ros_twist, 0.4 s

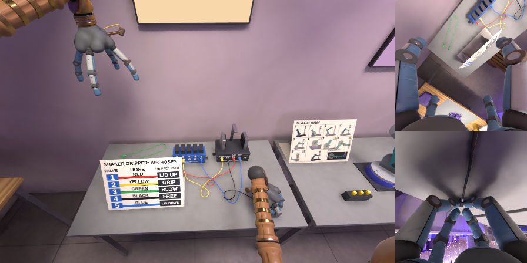R 457 -440 23, -31 -48 -82, 29 -87 40, 15, tips 0 -18 177, 20 2 178, 0 17 179, -17 0 179. L 764 337 657, 0 0 -100, 0 -100 0, 195, tips 0 110 179, 110 0 179, 0 -110 179, -110 0 179. Base. Camera 118 0 964, 72 -3 -69, -4 -100 0

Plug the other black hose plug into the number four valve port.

right_twist: {linear: {x: 0.001, y: -0.001, z: 0.000}, angular: {x: 0.00, y: 0.00, z: 0.00}}
right_gripper: {position: 0.000}
right_thumb: {thumb_x: 0.000, thumb_y: 0.020, thumb_z: -0.011}
right_index: {index_x: -0.031, index_y: -0.001, index_z: -0.017}
right_middle: {middle_x: 0.000, middle_y: -0.024, middle_z: -0.016}
right_ring: {ring_x: 0.026, ring_y: 0.000, ring_z: -0.016}
left_twist: {linear: {x: 0.001, y: -0.001, z: 0.000}, angular: {x: 0.00, y: 0.00, z: 0.00}}
left_gripper: {position: 0.195}
left_thumb: {thumb_x: 0.000, thumb_y: 0.000, thumb_z: 0.000}
left_index: {index_x: 0.000, index_y: 0.000, index_z: 0.000}
left_middle: {middle_x: 0.000, middle_y: 0.000, middle_z: 0.000}
left_ring: {ring_x: 0.000, ring_y: 0.000, ring_z: 0.000}
cmd_vel: {linear: {x: 0.000, y: 0.000}, angular: {z: 0.000}}
